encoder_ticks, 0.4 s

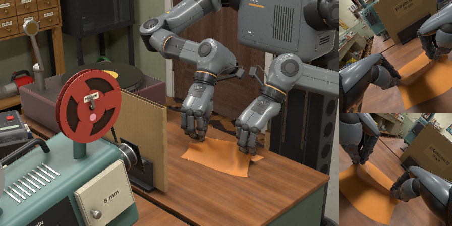R joints 60 29 -70 108 29 -79 75, 542 92 906, 1 4 -100, 97 26 2, 0, tips 17 40 124, 24 52 125, 6 50 125, -13 48 121. L joints 10 56 -21 131 32 -76 56, 524 226 915, 2 -14 -99, -100 -8 -1, 0, tips 14 -39 124, 24 -49 124, 6 -50 125, -13 -48 121. Torso joints 628. Camera 1504 979 1584, -63 -66 -42, -72 70 -2
2729,2383,1248,3272,2383,1155,2901,0,17,40,124,24,52,125,6,50,125,-13,48,121,2156,2687,1807,3542,2415,1182,2688,0,14,-39,124,24,-49,124,6,-50,125,-13,-48,121,628

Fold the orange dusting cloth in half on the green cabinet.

2736,2385,1258,3281,2395,1141,2897,0,23,80,101,22,28,113,6,36,118,-12,48,121,2156,2687,1806,3542,2414,1182,2689,0,23,-80,101,22,-25,111,6,-36,117,-12,-48,121,628
